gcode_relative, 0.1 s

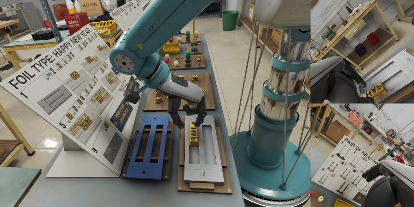R 464 -89 320, 0 0 -100, 100 0 0, 96, tips 15 -12 123, 21 106 124, 4 106 125. L 271 465 59, -2 -3 -100, 92 38 -3, 13, tips 15 -27 124, 15 -66 126, 7 -44 74. Base. Camera 170 821 379, 38 -73 -56, -92 -38 -13

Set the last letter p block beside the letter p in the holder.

T2 G91 G1 X8.4 Y-8.4 Z-0.3 A0.0 B-0.1 C3.0 S12.5
